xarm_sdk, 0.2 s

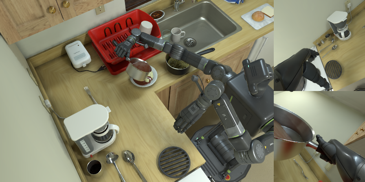R 478 -674 174, 80 26 -54, 40 45 80, 0, tips 64 95 80, 22 30 65, 5 34 68, -11 35 64, -28 39 63. L 435 -41 375, 0 0 -100, -100 0 0, 96, tips 15 12 123, 21 -106 124, 4 -106 125, -13 -107 122, -28 -104 102. Camera 840 324 1485, -22 -48 -85, -86 50 -6
right.set_servo_cartesian([477.8, -673.9, 173.9, 123.9, 14.9, 117.4])
right.set_gripper_position(0)
right.move_thumb(64.3, 95.4, 79.5)
right.move_index(21.7, 30.4, 65.0)
right.move_middle(5.2, 34.3, 67.8)
right.move_ring(-11.4, 35.0, 64.2)
right.move_little(-28.0, 38.8, 62.6)
left.set_servo_cartesian([435.1, -41.4, 375.1, 179.9, 0.2, -90.0])
left.set_gripper_position(850)
left.move_thumb(15.0, 12.0, 123.1)
left.move_index(21.1, -105.6, 124.2)
left.move_middle(4.0, -106.2, 125.3)
left.move_ring(-12.6, -106.9, 121.5)
left.move_little(-28.1, -104.4, 102.2)

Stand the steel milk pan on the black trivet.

right.set_servo_cartesian([476.7, -673.2, 175.9, 124.2, 13.2, 117.5])
right.move_thumb(64.4, 95.8, 79.6)
right.move_index(21.7, 34.3, 63.7)
right.move_middle(5.2, 36.9, 62.8)
right.move_ring(-11.3, 36.2, 60.7)
right.move_little(-28.0, 38.9, 61.2)
left.set_servo_cartesian([435.0, -41.1, 375.2, 179.9, 0.2, -90.0])
